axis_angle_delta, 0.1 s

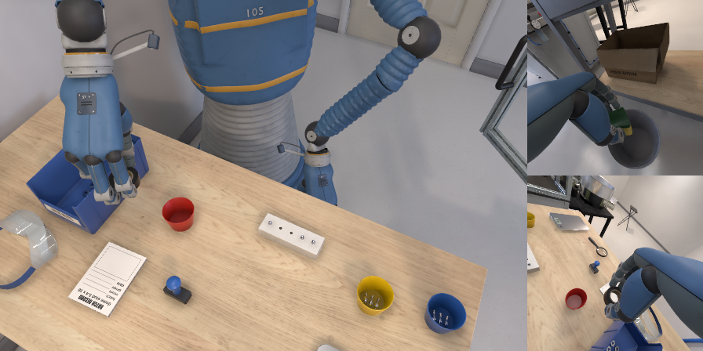R 661 -441 1055, 0 0 -100, 97 -26 0, 51, tips 27 32 198, 42 108 200, 11 111 199, -19 69 90. L 535 47 474, -7 -20 -98, -100 -5 8, 59, tips 26 -34 199, 42 -119 200, 11 -119 200, -18 -65 105. Camera 1269 -324 1761, -59 18 -79, 30 95 0

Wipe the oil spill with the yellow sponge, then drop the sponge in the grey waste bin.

right position: 0.0 0.0 0.0; rotation: 0.44 0.90 0.09 0.1; gripper: 3.6; thumb: 0.2 1.8 -0.3; index: -0.1 -0.9 -0.2; middle: 0.0 -0.7 -0.2; ring: 0.0 0.0 0.0
left position: 0.0 -0.5 -5.5; rotation: -0.13 -0.89 0.45 0.9; gripper: 4.4; thumb: 0.0 -0.6 0.0; index: 0.0 0.3 -0.1; middle: 0.0 0.3 0.0; ring: 0.0 0.0 0.0
